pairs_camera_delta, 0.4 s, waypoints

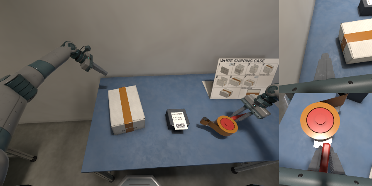R 575 165 768, -36 65 67, -24 -75 61, 22. L -239 -138 866, 60 40 69, 22 75 -62, 0. Base. Head 0 50. Camera 1546, 0 -64 -77

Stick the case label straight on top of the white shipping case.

R: position x=+0 y=+20 z=+24 rotation rx=-0.3 ry=+0.0 rz=+0.3 grip=-22 | L: position x=+0 y=+0 z=+1 grip=+1 | base forward=+0 left=+0 turn_left=+0.0
